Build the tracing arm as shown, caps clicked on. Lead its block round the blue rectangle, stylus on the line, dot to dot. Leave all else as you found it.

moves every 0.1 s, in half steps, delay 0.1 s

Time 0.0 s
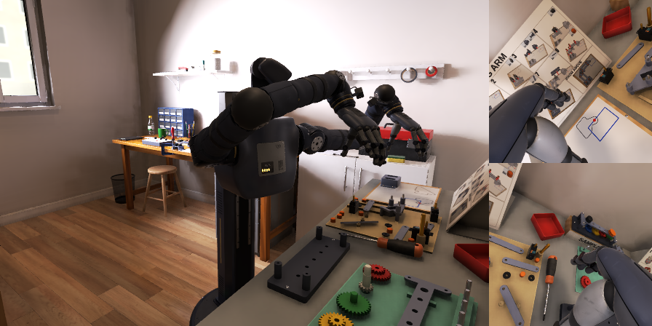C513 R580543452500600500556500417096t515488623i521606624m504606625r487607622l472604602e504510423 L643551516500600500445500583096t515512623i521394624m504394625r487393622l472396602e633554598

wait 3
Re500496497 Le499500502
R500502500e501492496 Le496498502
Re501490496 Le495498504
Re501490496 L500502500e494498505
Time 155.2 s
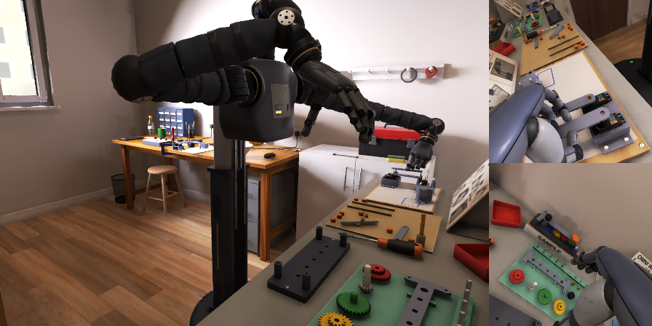C513 R543520394500600500580500441096t515488623i521606624m504606625r487607622l472604602e445495410 L671581555475596515557502582007t518468606i518439608m506455563r490457556l478458551e631517598

hold
hold
L502498501502504501500
L503496502504506501500
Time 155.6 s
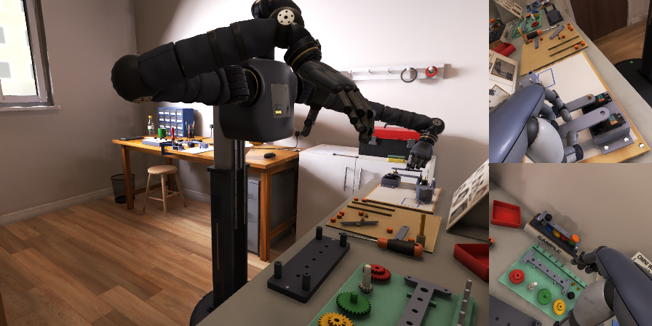C513 R543520394500600500580500441096t515488623i521606624m504606625r487607622l472604602e445495410 L671581556475596515557502582007t518468606i518439608m506455563r490457556l478458551e632517597

hold
L500500500502502501500
L499500502500502500500
hold
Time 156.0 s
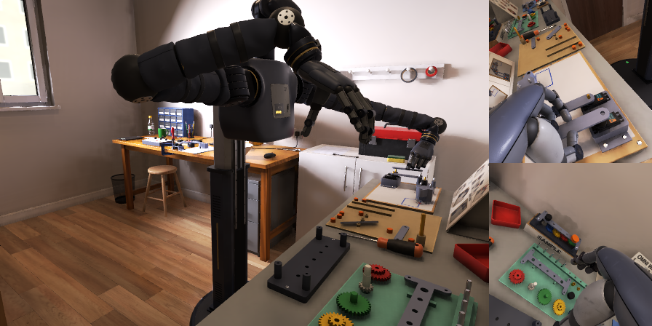C513 R543520394500600500580500441096t515488623i521606624m504606625r487607622l472604602e445495410 L671580556474595517559501580007t518468606i518439608m506455563r490457556l478458551e632517596

hold
L502500497504502501500
L505502494507502500500
hold
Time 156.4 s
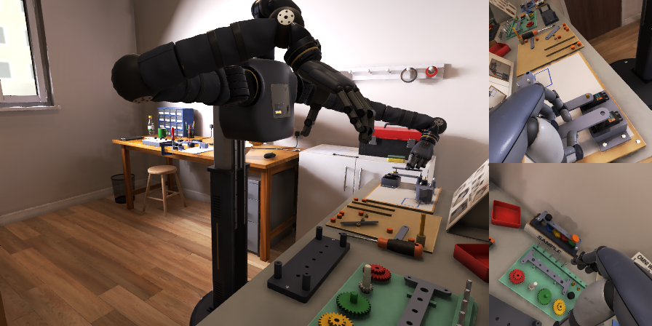C513 R543520394500600500580500441096t515488623i521606624m504606625r487607622l472604602e445495410 L672580556475595518560500580007t518468606i518439608m506455563r490457556l478458551e632517595

L501500498
L500498500
hold
hold
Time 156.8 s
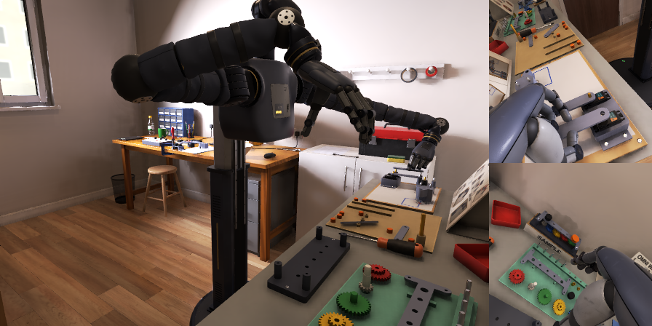C513 R543520394500600500580500441096t515488623i521606624m504606625r487607622l472604602e445495410 L672580555475595520560499580007t518468606i518439608m506455563r490457556l478458551e633517593

L500500500502500501500
L500502500
L503506500
L502512501
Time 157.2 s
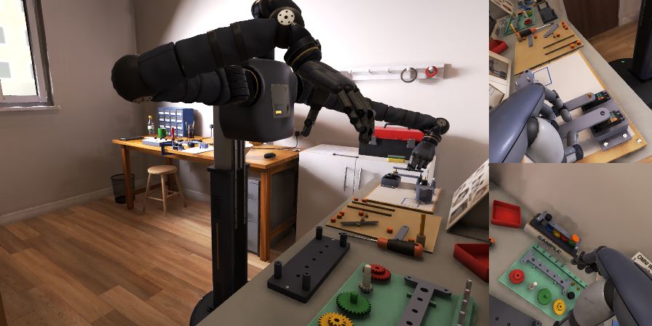C513 R543520394500600500580500441096t515488623i521606624m504606625r487607622l472604602e445495410 L672581555474594521560499580007t518468606i518439608m506455563r490457556l478458551e633517592

hold
hold
hold
hold
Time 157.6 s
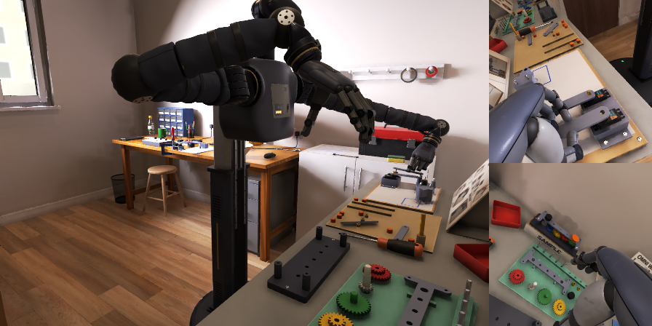C513 R543520394500600500580500441096t515488623i521606624m504606625r487607622l472604602e445495410 L672582555474594521560499580007t518468607i518439608m506455563r490457556l478458551e633518592

L498498499
L500498497
L502500494
L501502496496500495500
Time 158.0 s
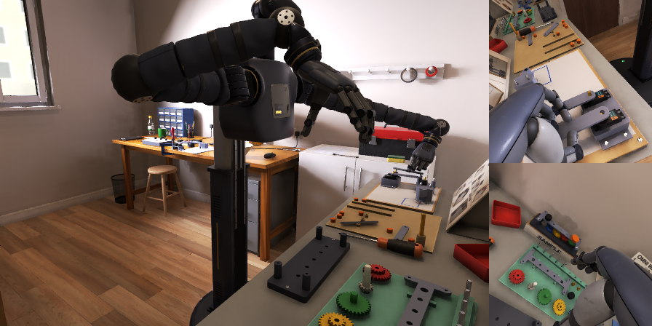C513 R543520394500600500580500441096t515488623i521606624m504606625r487607622l472604602e445495410 L672582555474594521560499580007t518469607i518439608m506455563r490457556l478458551e633518591

L500504500495500491500
hold
L499502502498500499500
hold
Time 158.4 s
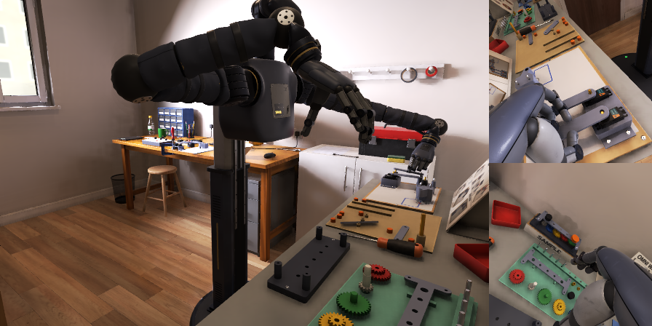C513 R542520394500600500580500441096t515488623i521606624m504606625r487607622l472604602e445495410 L672582555478596519560498580007t518469607i518439608m506455563r490457556l478458551e632518594

hold
L500500500498500499500
L500502500496500495500
L500504500495500494500
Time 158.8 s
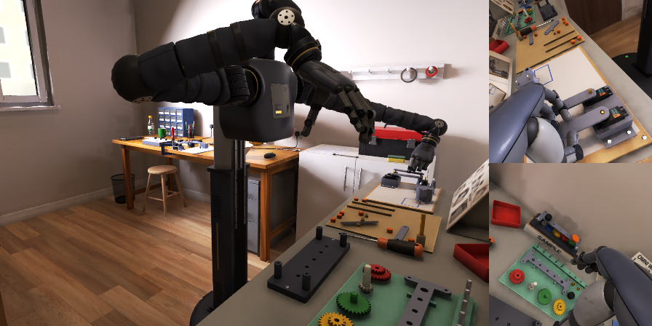C513 R543520394500600500580500441096t515488623i521606624m504606625r487607622l472604602e445495410 L673583554479596518560498580007t518469607i518439608m506455563r490457556l478458551e632518595

L500506500493500492500
L500506497495500491500
Le500492510
L500500500498500499500
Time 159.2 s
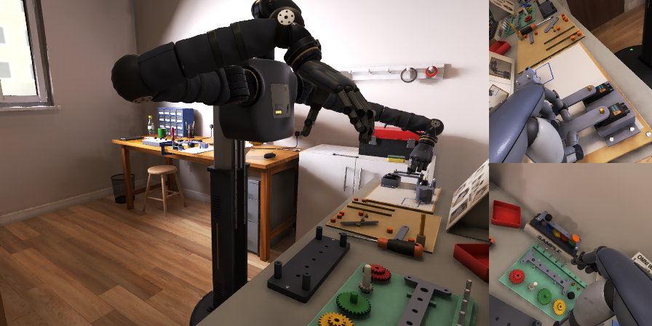C513 R543520394500600500580500441096t515488623i521606624m504606625r487607622l472604602e445495410 L673584554485598514560498580007t518469607i518439608m506455563r490457556l478458551e631518599

L501500498
hold
hold
L500500500t499498498i501504498
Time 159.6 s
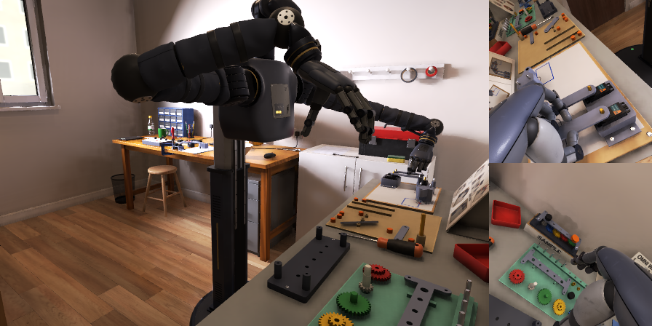C513 R543520394500600500580500441096t515488623i521606624m504606625r487607622l472604602e445495410 L673584554485598514560498580007t518469607i518439608m506455563r490457556l478458551e631517599

Lt500499499i500501499
Lt500501500i500499500
Lt500503500i500498500
Lt500505501i500496500
Lt499505501i499494500m500501504r500501502l500501501
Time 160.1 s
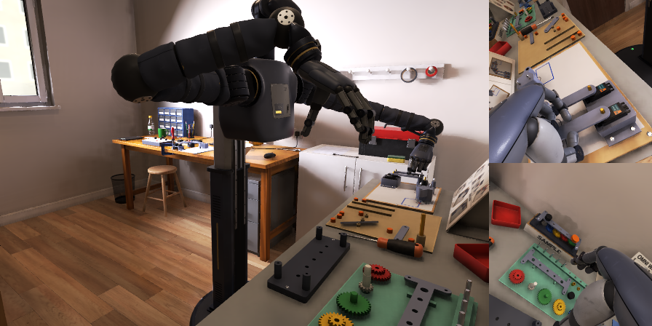C513 R543520394500600500580500441096t515488623i521606624m504606625r487607622l472604602e445495410 L673584554485598514560498580010t518471607i518437608m506455563r490457556l478458551e631517599

Lt499503500m500501506r500502506l500502505
Lr500501505l500501504
Lm500500506r500501503l500501503
L500492500m500500505r500502504l501502503
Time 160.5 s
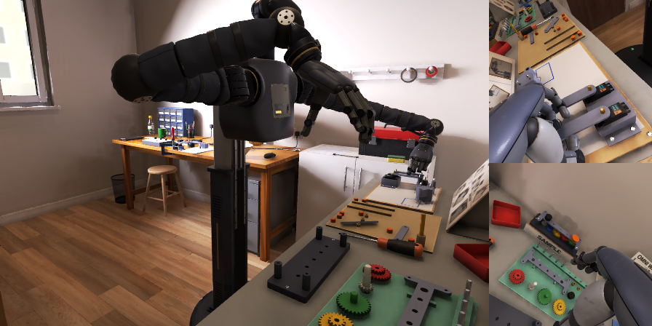C513 R543520394500600500580500441096t515488623i521606624m504606625r487607622l472604602e445495410 L673584554485598514560498580015t517474607i517432608m506456568r490459561l478460555e631517599

L497484498m500501505l501502503
L488478486500494500500
L478478466498484499500r500500502l500500502
L464484439497472498500
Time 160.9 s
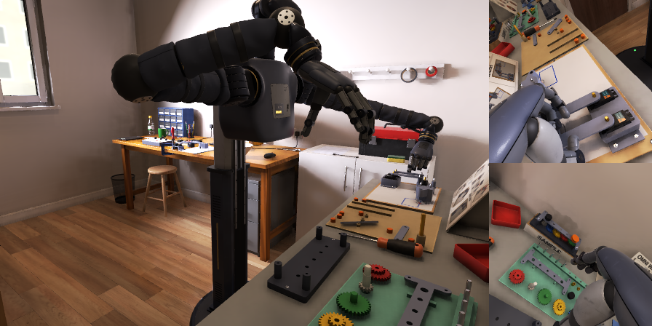C513 R543520394500600500580500441096t515488623i521606624m504606625r487607622l472604602e445495410 L671581552485598513557498582015t517474607i517432608m506457574r490461564l479462558e631516601

L449492415497464498500
L443494401495460496500r500499501l500499501
L442492395496456495500e494492518
L438498394496454495500e497490510
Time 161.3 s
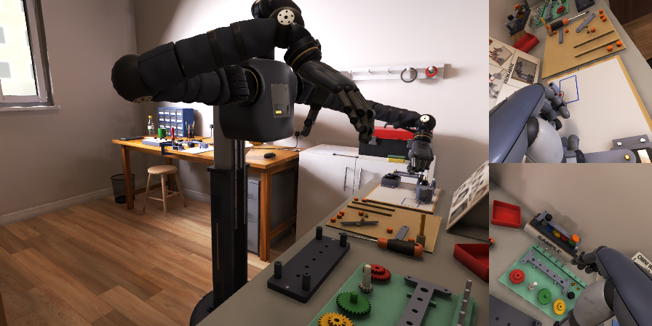C513 R543520394500600500580500441096t515488623i521606624m504606625r487607622l472604602e445495410 L659578529485599506529498596015t517474607i517432608m506457574r490460566l478461559e628515608

L433504393495456494500
L434508392496456495500
L439510390496456495500
L442510392498458493500
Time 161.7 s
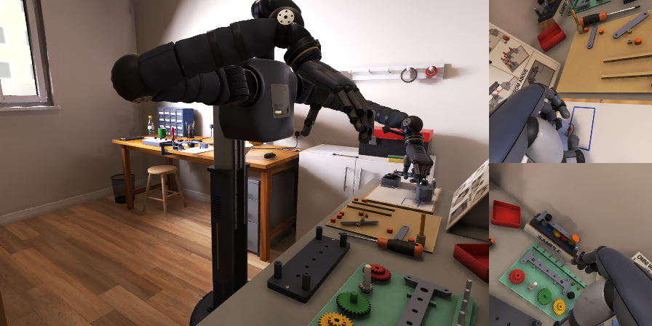C513 R543520394500600500580500441096t515488623i521606624m504606625r487607622l472604602e445495410 L645580505488599500495499600015t517474607i517432608m506457574r490460566l478461560e630516603

L442512398498458493500
L440516398498458493500
L438520397498456493500
L438522394500456493500
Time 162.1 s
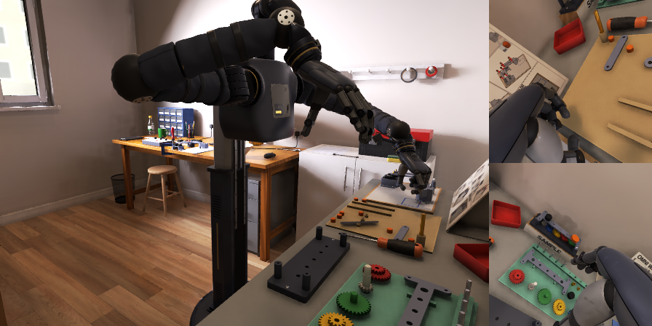C513 R543520394500600500580500441096t515488623i521606624m504606625r487607622l472604602e445495410 L632583482493600496464501593015t517474607i517432608m506457574r490460566l478461560e632524586

L439522392500456493500
L439526395500456493500e474558369
L440528404503458492500e461550367
L446526413503462492500e453542378
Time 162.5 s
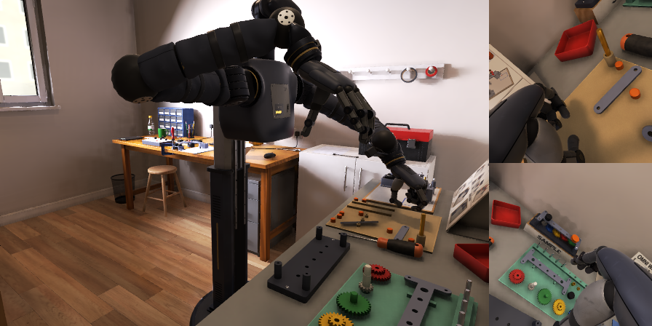C513 R543520394500600500580500441096t515488623i521606624m504606625r487607622l472604602e445495410 L621588462498600496440502580015t517474607i517432608m506457574r490460566l478461560e630534566

L453526426502468494500e449532395
L466526446501476496500e457522424
L480522464502484497500
L491512483
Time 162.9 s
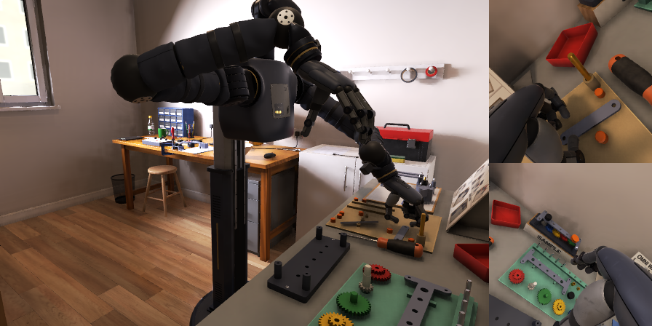C513 R542520394500600500580500441096t515488623i521606624m504606625r487607622l472604602e445495410 L612594447502600498423503564015t517474607i517432608m506457574r490460566l478461560e618542541

hold
L500500503498500499500
hold
hold
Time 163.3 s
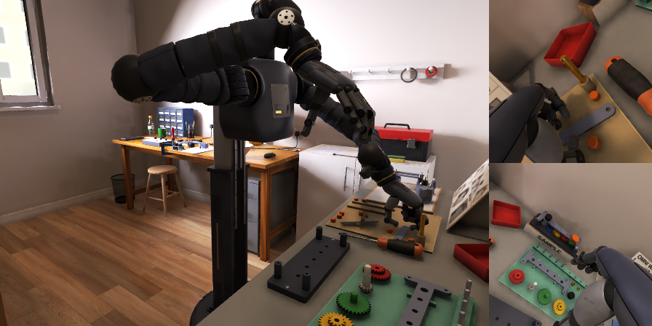C513 R543520394500600500580500441096t515488623i521606624m504606625r487607622l472604602e445495410 L612594446503600497423504563015t517474607i517432608m506457574r490460566l478461560e618542540

L503512500
L506522499
L503520500
L502512501
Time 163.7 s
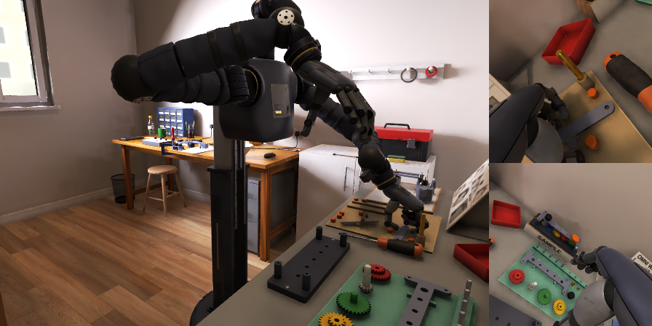C513 R543520394500600500580500441096t515488623i521606624m504606625r487607622l472604602e445495410 L612597446503600497423504563015t517474607i517432608m506457574r490460566l478461560e617543540

hold
hold
Lt501495500i501505500
hold
Li501505500
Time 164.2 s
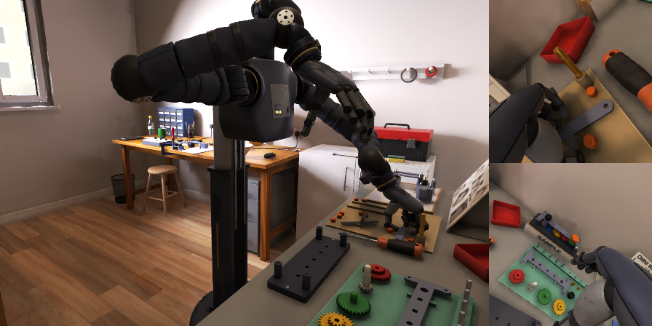C513 R542520394500600500580500441096t515488623i521606624m504606625r487607622l472604602e445495410 L612598446503600497423504563012t517472606i518434608m506457574r490460566l478461560e617544540

Li500505500
Li500505500
Lt500498500i500503500
L500502500t500501499i500501499
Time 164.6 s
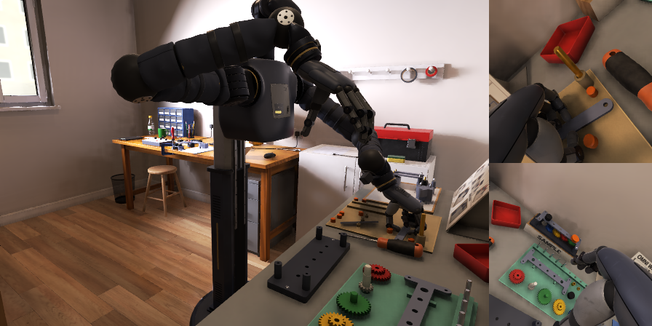C513 R542520394500600500580500441096t515488623i521606624m504606625r487607622l472604602e445495410 L612598446503600497423504563006t518469606i518439608m506457574r490460566l478461560e617544540

Lt500498498i501503498m500500497r500500497l500500498
Ll501500497
Lt500496499i501504499m500500497
Li500505498m500500497r500500497l501499497
Lm500500497
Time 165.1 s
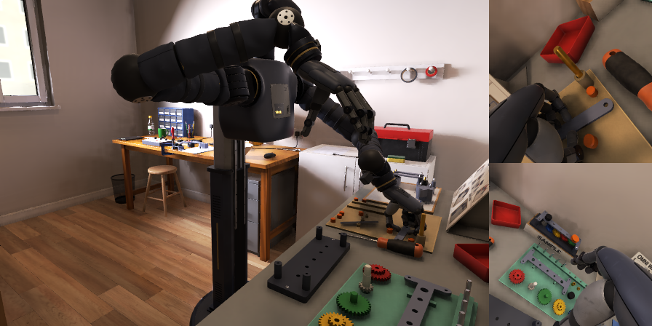C513 R542520394500600500580500441096t515488623i521606624m504606625r487607622l472604602e445495410 L612598446503600497423504563006t518469606i518439608m506457571r490460563l479461557e617544540

Li501506498m500500497r500500497l500500498
Lm500500497r500500497l500500498
hold
L500496500m500500497r500499497l500499498
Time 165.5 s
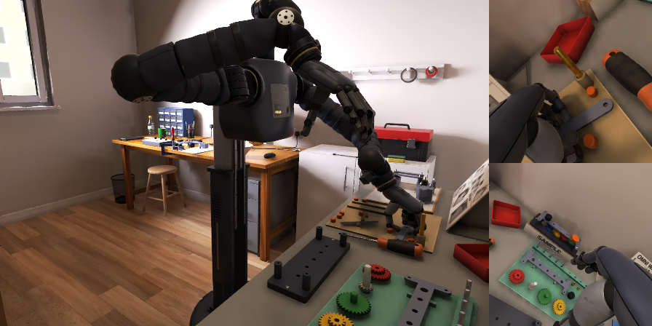C513 R542520394500600500580500441096t515488623i521606624m504606625r487607622l472604602e445495410 L612598446503600497423504563006t518469606i518439608m506457567r491460559l479460554e617544540

L499486502
L505472509
L519462525m500499498r499499499l500499498
L538456549
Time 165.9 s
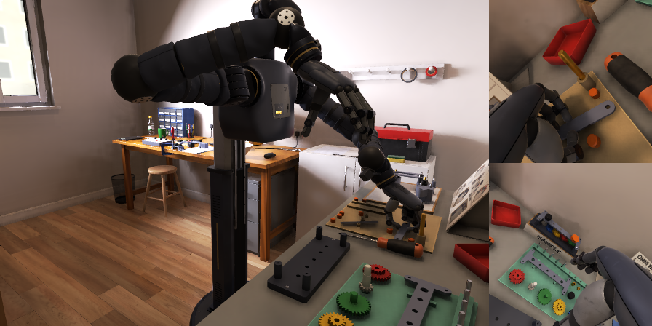C513 R542520393500600500580500441096t515488623i521606624m504606625r487607622l472604602e445495410 L613594448503600497423504563006t518469607i518439608m506457565r491459557l479459552e619542543

L558452572e545472573
L567454587502498501500m500499499r500499499e547466589
L571458592e540466599
L571464595e531466604
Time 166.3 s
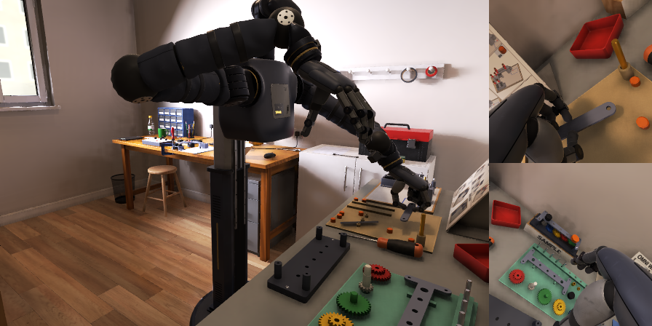C513 R543520394500600500580500441096t515488623i521606624m504606625r487607622l472604602e445495410 L626584464503600498422504563006t518469607i518439608m506455563r490458556l478459551e628535562

L571470595e522464605
L572472596500498500500e514460607
L576472599e506456608
L576476601
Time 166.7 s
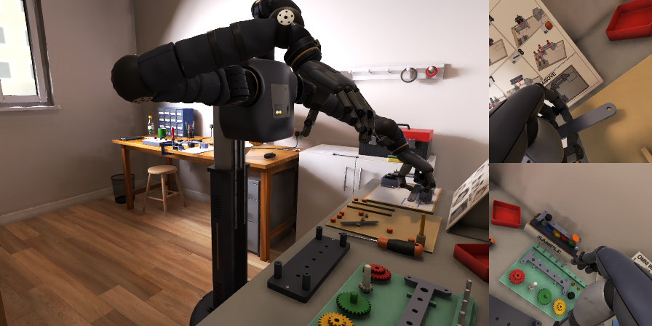C513 R543520394500600500580500441096t515488623i521606624m504606625r487607622l472604602e445495410 L641577486503600497422504562007t518469607i518439608m506455563r490457556l478459551e631527586

L576482601
L576488599
L575492593500498500500
L570496586
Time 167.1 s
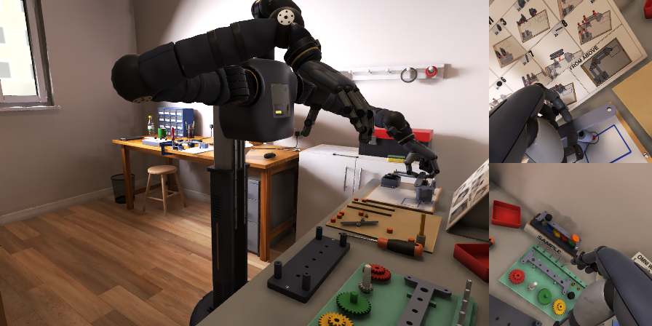C513 R543520394500600500580500441096t515488623i521606624m504606625r487607622l472604602e445495410 L658574508503600498422504562007t518469607i518439608m506455563r490457556l478459551e627518607

L561498578
L548506562
L530518543500498500500
L515526524
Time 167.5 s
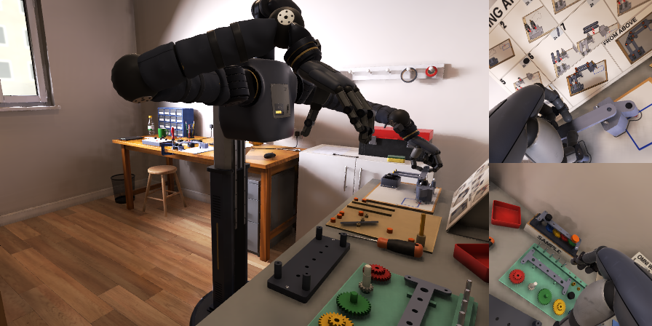C513 R543520394500600500580500441096t515488623i521606624m504606625r487607622l472604602e445495410 L669574522503600497421504562007t518469607i518439608m506455563r490457556l478459551e624514615

L505524506e501498498
L500516497
L500506497
hold
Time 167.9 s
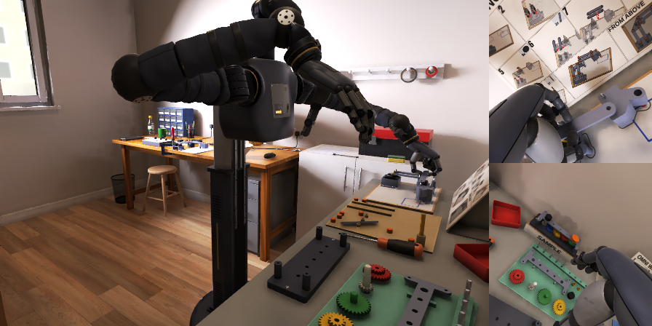C513 R543520394500600500580500441096t515488623i521606624m504606625r487607622l472604602e445494410 L671578525503600497421504561006t518469607i518439608m506455563r490457556l478459551e623514615

hold
L500504500494500505500
L498506499488500509500
L500506500487500510500
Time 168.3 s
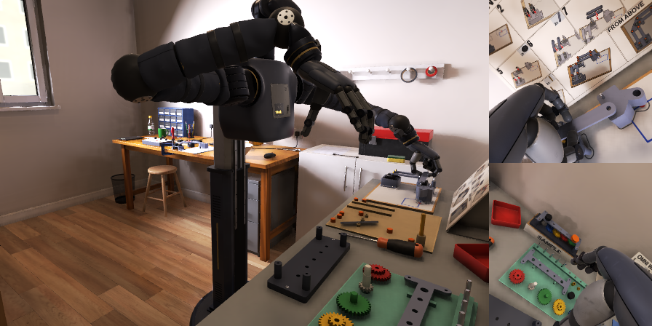C513 R543520394500600500580500441096t515488623i521606624m504606625r487607622l472604602e445494410 L671579525501600496421504561006t518469607i518439608m506455563r490457556l478459551e623514616

L499504502485500509500
L499502502491498505500
hold
hold
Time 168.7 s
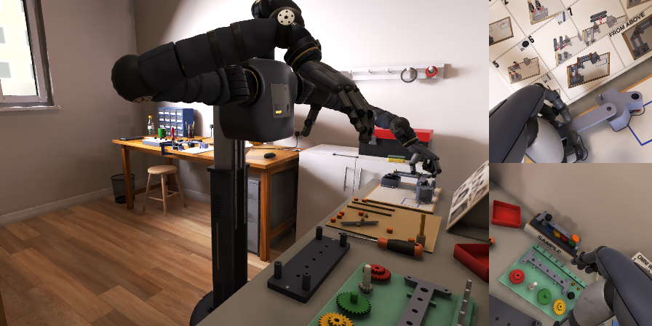C513 R543520394500600500580500441096t515488623i521606624m504606625r487607622l472604602e445495410 L670580525495599487420504560006t518469607i518439608m506455563r490457556l478459551e622513618

hold
L502500501494502505500
L502500501490502510500
L502500501
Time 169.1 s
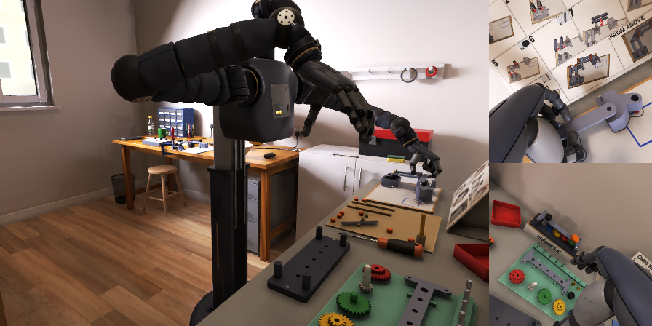C513 R543520394500600500580500441096t515488623i521606624m504606625r487607622l472604602e445495410 L671580525492598484420504560006t518469607i518439608m506455563r490457556l478459551e622513618

hold
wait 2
L500502500
L499508502
L499512502
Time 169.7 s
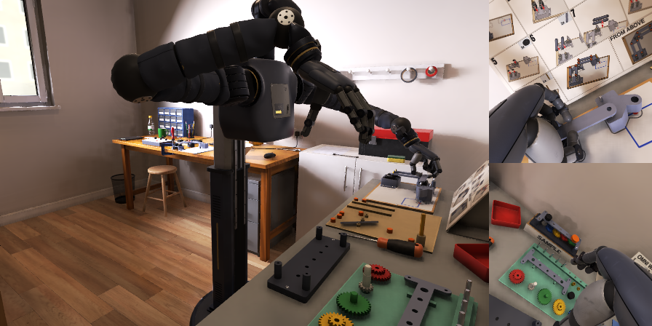C513 R543520394500600500580500441096t515488623i521606624m504606625r487607622l472604602e445494410 L671580525491598482420504560006t518469607i518439608m506455563r490457556l478459551e622513618

L500508500
hold
hold
L499500502499500502500
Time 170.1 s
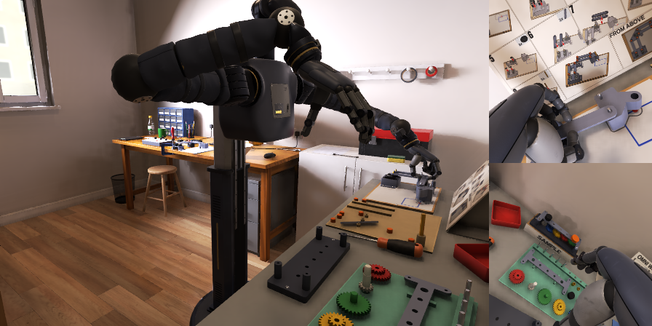C513 R543520394500600500580500441096t515488623i521606624m504606625r487607622l472604602e445494410 L671582525491598482420503560006t518469607i518439608m506455563r490457556l478459551e622514618

L499504502495500504500
L499508502489500504500
L499512502488500506500
L500510500490500507500
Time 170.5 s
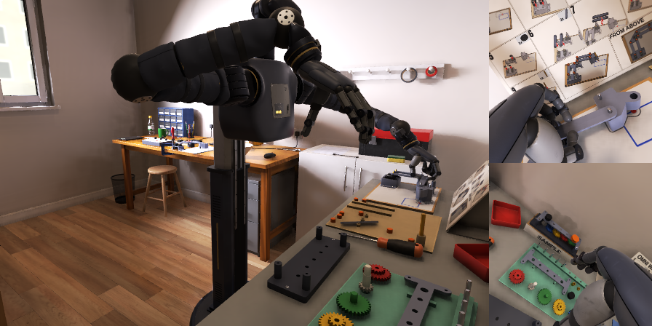C513 R543520394500600500580500441096t515488623i521606624m504606625r487607622l472604602e445494410 L670583525489597478420504560006t518469607i518439608m506455563r490457556l478459551e621514618

L500504500
L500500500497500500500
hold
L500500500
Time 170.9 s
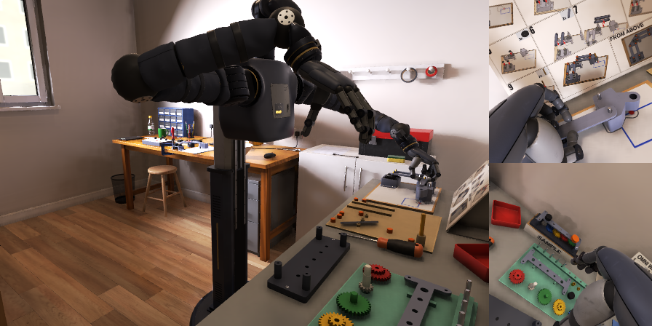C513 R543520394500600500580500441096t515488623i521606624m504606625r487607622l472604602e445494410 L670584525486595473420505560006t518469607i518439609m506455563r490457556l478459551e621514619

hold
Li500504498
Lt500499499i500501499
Lt500501500i500499500
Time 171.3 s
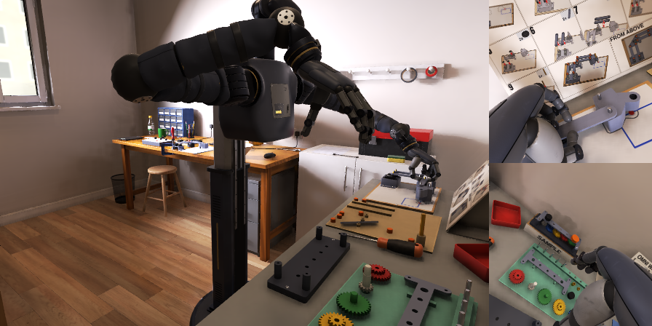C513 R543520394500600500580500441096t515488623i521606624m504606625r487607622l472604602e445494410 L670584525486595473420505560006t518468607i518439609m506455563r490457556l478459551e621514619

Lt500503500i500498500
Lt500505502i500496500
Lt499508500i499491500m500501503r500501502l500501501
Lt499507500i499491499m500502507r500501504l500501503
